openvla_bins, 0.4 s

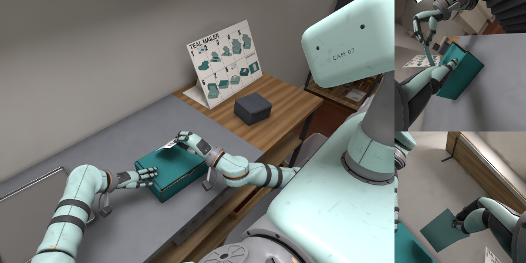R -60 31 784, -70 -6 71, -39 -80 -45, 0, tips 14 35 104, 17 43 105, 5 41 105. L -196 184 794, 0 59 81, -75 53 -38, 25, tips 47 -87 62, 22 -120 82, 4 -129 86. Base. Camera 1575, 0 -73 -68

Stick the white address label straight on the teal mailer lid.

128 129 130 134 140 137 0 128 128 128 128 128 128 128 128 128 128 128 128 128 128 128 72 128 128 128 129 127 126 128 129 129 128 128 128
